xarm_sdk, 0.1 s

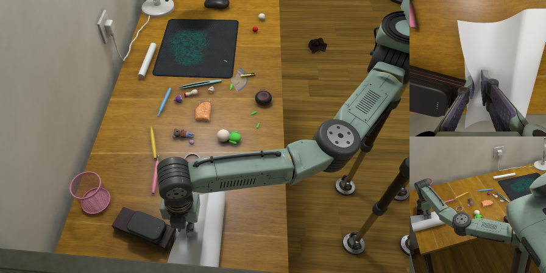R 763 434 22, 2 0 -100, -100 3 -2, 13. Camera 615 788 888, 12 -60 -79, -99 -11 -7
arm.set_servo_cartesian([763.1, 434.3, 22.5, -178.8, 0.2, -91.5])
arm.set_gripper_position(91)

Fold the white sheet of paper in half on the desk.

arm.set_servo_cartesian([755.9, 435.4, 19.5, -173.2, 0.0, -91.5])
arm.set_gripper_position(139)
